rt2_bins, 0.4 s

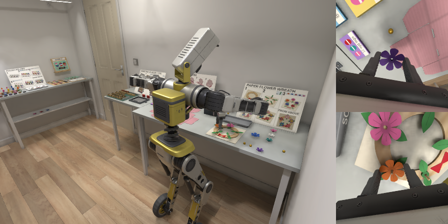R 368 -50 33, 0 0 -100, -62 -78 0, 54. L 305 610 82, 0 0 -100, -53 -85 0, 52. Base. Camera -666 -711 672, 58 70 -40, 76 -65 -4

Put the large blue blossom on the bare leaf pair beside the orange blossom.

0 128 126 135 128 128 128 103 128 128 128 128 128 128 158 128 128 128
